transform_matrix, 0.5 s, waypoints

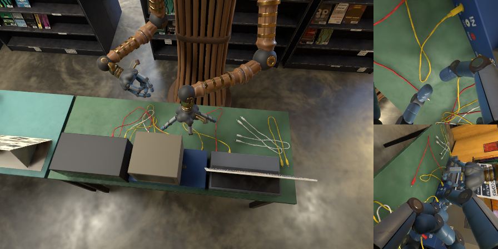R 438 -268 990, 32 86 -40, 87 -9 49, 0, tips 0 17 153, 18 0 179, 0 -24 111, -18 0 179. L 593 -30 910, 13 3 -99, 96 25 13, 26, tips 0 23 163, 146 0 158, 0 -22 163, -146 0 157. Base. Camera 1102 41 2061, -41 -7 -91, -10 99 -3
right matrix: -0.387 0.866 0.315 0.438 0.500 -0.090 0.861 -0.268 0.775 0.491 -0.399 0.990; gripper: 0.000; thumb: 0.000 0.017 0.153; index: 0.018 0.000 0.179; middle: 0.000 -0.024 0.111; ring: -0.018 0.000 0.179
left matrix: -0.256 0.958 0.128 0.593 0.967 0.254 0.028 -0.030 -0.006 0.131 -0.991 0.910; gripper: 0.026; thumb: 0.000 0.023 0.163; index: 0.146 0.000 0.158; middle: 0.000 -0.022 0.163; ring: -0.146 0.000 0.157
base: 0.000 0.000 0.000

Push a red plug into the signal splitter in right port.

right matrix: -0.384 0.867 0.318 0.438 0.500 -0.095 0.861 -0.267 0.776 0.490 -0.397 0.990; thumb: 0.000 0.019 0.150; index: 0.018 -0.001 0.179; middle: 0.000 -0.026 0.114
left matrix: -0.205 0.974 0.097 0.575 0.978 0.206 -0.001 -0.095 -0.021 0.095 -0.995 0.901; gripper: 0.027; thumb: 0.000 0.024 0.163; ring: -0.146 0.000 0.158
